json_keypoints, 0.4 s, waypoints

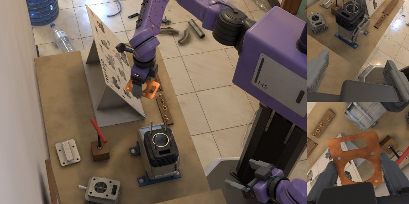R 329 -385 322, 0 -1 -100, 94 33 -1, 73. L 395 63 355, -10 -80 -59, -99 13 0, 94. Base. Camera 1100 268 1592, -47 -37 -80, -66 75 5
{"right": {"points": [329.1, -384.1, 441.9, 284.7, -400.1, 322.2, 372.7, -369.6, 321.7]}, "left": {"points": [406.9, 159.3, 425.5, 338.0, 70.6, 354.4, 451.1, 55.9, 354.7]}, "base": [0.0, 0.0, 0.000]}

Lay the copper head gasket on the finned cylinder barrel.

{"right": {"points": [362.6, -333.4, 469.5, 317.9, -333.0, 349.6, 406.8, -334.6, 349.4]}, "left": {"points": [406.9, 159.3, 425.4, 338.0, 70.6, 354.5, 451.0, 55.9, 354.7]}}
